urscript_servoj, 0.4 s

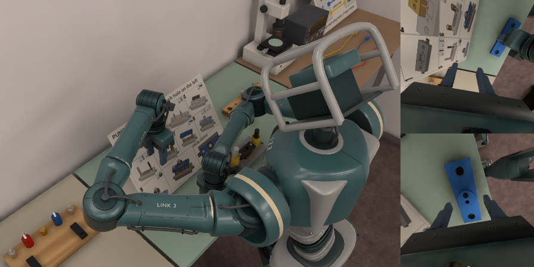R joints 76 -10 -96 102 -104 90 27, 245 128 47, -1 0 -100, -100 8 1, 72. L joints 110 55 -94 115 -75 96 -24, 397 219 232, 1 0 -100, -100 -8 -1, 44. Torso joints 423. Base. Camera -219 629 1066, 51 -49 -71, -68 -73 1
servoj([1.3178, -0.1681, -1.6686, 1.7779, -1.8185, 1.5644, 0.4654]) # right
rq_move(87) # right
servoj([1.9149, 0.9541, -1.6394, 2.0130, -1.3052, 1.6731, -0.4231]) # left
rq_move(153) # left
set_torso([0.423])
set_base([0.000, 0.000, 0.0000])

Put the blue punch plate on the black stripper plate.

servoj([1.2779, -0.1528, -1.7276, 1.7617, -1.8686, 1.5157, 0.4518]) # right
set_base([0.000, 0.000, 0.0001])
